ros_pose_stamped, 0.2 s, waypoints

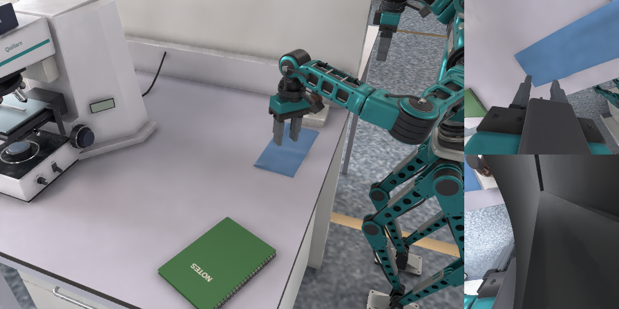R 278 55 209, 0 0 -100, 0 -100 0, 94. L 462 439 84, 2 6 -100, -64 -76 -6, 41. Camera 241 1327 716, 31 -73 -60, -92 -39 -1
right_pose: {position: {x: 0.2782, y: 0.0549, z: 0.2091}, orientation: {x: -1.000, y: 0.000, z: 0.000, w: 0.000}}
right_gripper: {position: 0.0940}
left_pose: {position: {x: 0.4621, y: 0.4386, z: 0.0843}, orientation: {x: -0.939, y: 0.343, z: 0.001, w: 0.031}}
left_gripper: {position: 0.0408}

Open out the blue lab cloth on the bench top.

right_pose: {position: {x: 0.2785, y: 0.0548, z: 0.2090}, orientation: {x: -1.000, y: 0.000, z: 0.000, w: 0.000}}
left_pose: {position: {x: 0.4561, y: 0.4298, z: 0.0823}, orientation: {x: -0.909, y: 0.416, z: -0.002, w: 0.025}}
